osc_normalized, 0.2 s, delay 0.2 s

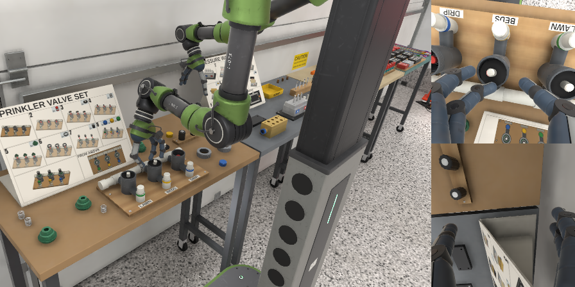R 643 -224 171, 0 0 -100, 100 0 0, 126, tips 0 -75 146, 12 74 147, -12 74 147. L 388 232 96, -14 -13 -98, -6 99 -12, 44, tips 0 31 146, 12 -45 147, -12 -16 147. Camera -433 893 792, 55 -67 -50, -73 -67 11

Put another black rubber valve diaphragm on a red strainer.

[-0.001, 0.002, 0.001, 0.000, 0.000, 0.000, -1.00, 0.000, 0.000, 0.000, 0.000, 0.000, 0.000, 0.000, 0.000, 0.000, -0.003, 0.007, -0.004, 0.000, 0.000, 0.000, 0.25, 0.000, 0.000, 0.000, 0.000, 0.000, 0.000, 0.000, -0.027, 0.013]
